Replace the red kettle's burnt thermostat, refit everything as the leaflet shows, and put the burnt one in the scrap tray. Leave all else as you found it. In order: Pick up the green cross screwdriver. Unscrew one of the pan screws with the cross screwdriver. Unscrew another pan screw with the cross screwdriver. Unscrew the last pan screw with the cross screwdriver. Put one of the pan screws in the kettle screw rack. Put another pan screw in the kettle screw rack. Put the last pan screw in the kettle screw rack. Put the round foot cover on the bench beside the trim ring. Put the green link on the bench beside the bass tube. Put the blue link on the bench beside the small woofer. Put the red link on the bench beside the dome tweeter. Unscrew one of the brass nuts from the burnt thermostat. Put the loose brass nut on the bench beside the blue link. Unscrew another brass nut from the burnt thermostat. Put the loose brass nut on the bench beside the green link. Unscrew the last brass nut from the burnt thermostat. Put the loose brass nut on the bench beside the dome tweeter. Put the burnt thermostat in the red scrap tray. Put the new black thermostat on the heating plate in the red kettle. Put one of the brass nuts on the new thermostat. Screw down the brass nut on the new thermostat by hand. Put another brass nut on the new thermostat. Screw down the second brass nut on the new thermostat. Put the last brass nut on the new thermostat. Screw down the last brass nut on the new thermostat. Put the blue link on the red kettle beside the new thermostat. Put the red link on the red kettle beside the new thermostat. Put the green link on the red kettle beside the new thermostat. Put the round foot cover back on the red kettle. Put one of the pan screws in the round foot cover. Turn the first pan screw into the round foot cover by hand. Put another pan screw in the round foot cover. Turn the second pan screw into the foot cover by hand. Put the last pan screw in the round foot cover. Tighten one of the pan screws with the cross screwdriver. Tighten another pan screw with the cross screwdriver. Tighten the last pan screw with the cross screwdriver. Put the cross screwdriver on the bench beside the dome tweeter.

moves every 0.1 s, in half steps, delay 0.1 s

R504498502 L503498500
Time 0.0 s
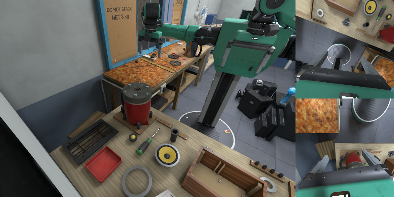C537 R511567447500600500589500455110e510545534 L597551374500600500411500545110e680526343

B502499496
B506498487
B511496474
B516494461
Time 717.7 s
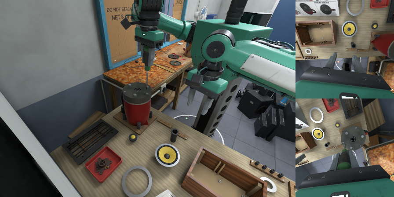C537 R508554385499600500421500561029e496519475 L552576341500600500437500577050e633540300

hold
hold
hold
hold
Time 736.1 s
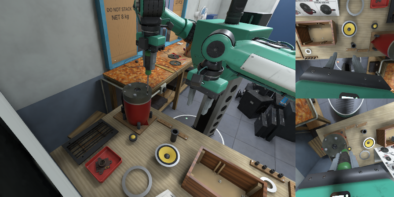C537 R508558384500600500584500445029e500507477 L552576341500600500437500577050e633540300

R498496504500396500500e492524496
R498498504500398500500
R498498501500398500500e494524492
R498498501500398500500
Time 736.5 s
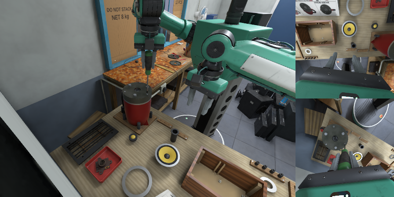C537 R508557384500600500598500520029e498512477 L552576341500600500437500577050e633540300

R500498503498396501500e493520495
R498498501498398501500
R500498500501398502500
R500498500501396502500e498518488
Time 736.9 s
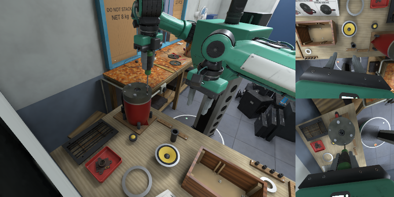C537 R507557384500600500556500583029e497516475 L552576341500600500437500577050e633540300

R502500499500396500500
R503498500500398500500e498516494
R503498500500396500500
R502498503500396500500e498516494
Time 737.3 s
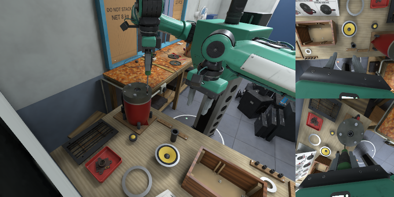C537 R507557383500600500480500598029e496520474 L552576341500600500437500577050e633540300

R502500503500396500500
R504496502498398501500e498516494
R504498502500404500500
R502500503500440500500
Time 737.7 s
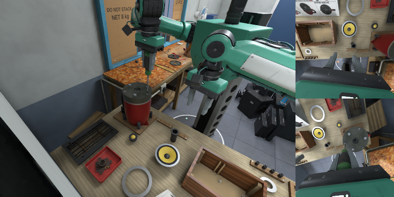C537 R508558383500600500417500556029e496523473 L552576341500600500437500577050e633540300

R502504503
R502506503
R501508504500500500500
hold
